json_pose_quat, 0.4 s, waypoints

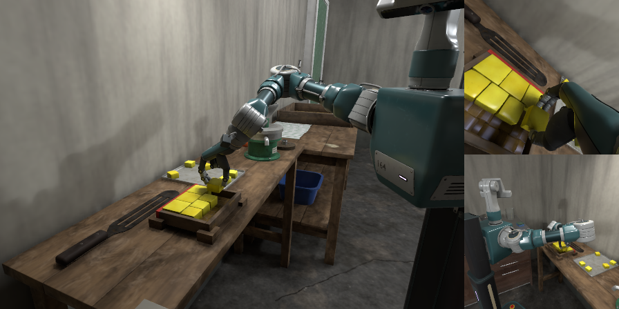R 483 -240 86, -4 -9 -100, 87 -49 1, 40, tips 15 17 125, 24 72 125, 7 73 125, -10 41 60, -22 40 55. Base. Camera 479 551 418, -6 -95 -30, -100 6 0
{"arm": {"position": [0.483, -0.240, 0.086], "rotation": [0.030, 0.861, 0.506, -0.039], "gripper": 0.040, "thumb": [0.015, 0.017, 0.125], "index": [0.024, 0.072, 0.125], "middle": [0.007, 0.073, 0.125], "ring": [-0.010, 0.041, 0.060], "little": [-0.022, 0.040, 0.055]}, "base": [0.000, 0.000, 0.000]}

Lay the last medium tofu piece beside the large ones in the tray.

{"arm": {"position": [0.486, -0.236, 0.074], "rotation": [0.036, 0.862, 0.504, -0.047], "gripper": 0.025, "thumb": [0.015, 0.023, 0.123], "index": [0.024, 0.070, 0.125], "middle": [0.007, 0.071, 0.125], "ring": [-0.010, 0.041, 0.061]}}
